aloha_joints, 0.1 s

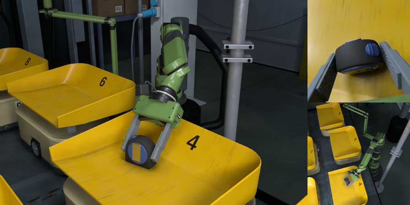R joints -4 51 53 -52 45 -137, 699 -50 201, 67 -36 -65, -47 -88 1, 71. Camera 1384 27 614, -92 -6 -38, -6 100 -1
[-0.064, 0.897, 0.921, -0.899, 0.780, -2.388, 0.68]

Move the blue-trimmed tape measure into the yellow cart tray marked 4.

[-0.064, 0.897, 0.921, -0.899, 0.780, -2.388, 0.87]
